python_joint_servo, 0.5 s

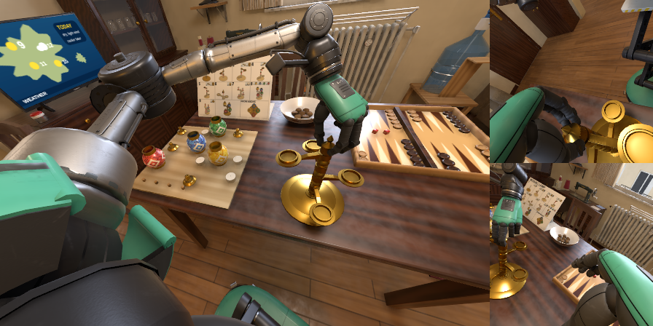R joints 82 64 -39 96 112 -80 -3, 511 -229 347, -10 37 -92, 73 66 19, 96, tips 15 -12 123, 21 106 124, 4 106 125, -13 107 122, -28 104 102. L joints 109 44 -89 93 129 -79 -65, 476 82 220, 1 0 -100, 38 92 0, 18, tips 16 -29 124, 24 -62 125, 6 -62 125, -10 -43 56, -22 -42 51. Torso joints 190. Base. Head 35 37. Camera 153 50 476, 52 46 -72, 57 -81 -11
right.servo_j([1.437, 1.120, -0.677, 1.683, 1.953, -1.402, -0.059])
right.gripper.move(0.096)
right.move_thumb(0.015, -0.012, 0.123)
right.move_index(0.021, 0.106, 0.124)
right.move_middle(0.004, 0.106, 0.125)
right.move_ring(-0.013, 0.107, 0.122)
right.move_little(-0.028, 0.104, 0.102)
left.servo_j([1.911, 0.762, -1.559, 1.616, 2.260, -1.380, -1.131])
left.gripper.move(0.018)
left.move_thumb(0.016, -0.029, 0.124)
left.move_index(0.024, -0.062, 0.125)
left.move_middle(0.006, -0.062, 0.125)
left.move_ring(-0.010, -0.043, 0.056)
left.move_little(-0.022, -0.042, 0.051)
torso.move(0.190)
base.move(0.000, 0.000, 0.000)
head.move(0.619, 0.647)

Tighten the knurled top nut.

left.servo_j([1.911, 0.758, -1.559, 1.610, 2.263, -1.384, -1.127])
left.gripper.move(0.028)
left.move_thumb(0.016, -0.024, 0.124)
left.move_index(0.024, -0.067, 0.125)
left.move_middle(0.006, -0.068, 0.126)
